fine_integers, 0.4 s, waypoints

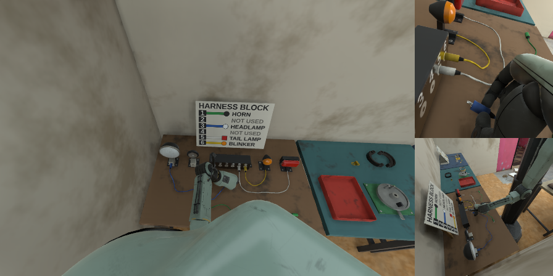R 251 -467 32, 16 -29 -94, -94 -34 -6, 1, tips 22 41 128, 24 68 130, 8 54 76, -13 51 67. Base. Head -51 52. Camera 77 -58 973, 39 -48 -79, -78 -63 0
25088,-46672,3241,24145,-17080,4610,126,2250,4054,12797,2449,6800,13035,805,5379,7575,-1340,5133,6730,0,0,0,-8913,9063

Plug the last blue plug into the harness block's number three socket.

27707,-49128,2553,25970,-14360,5572,3,2501,5502,12096,2707,5450,12285,802,5388,7598,-1338,5137,6722,15,0,0,-8906,9064
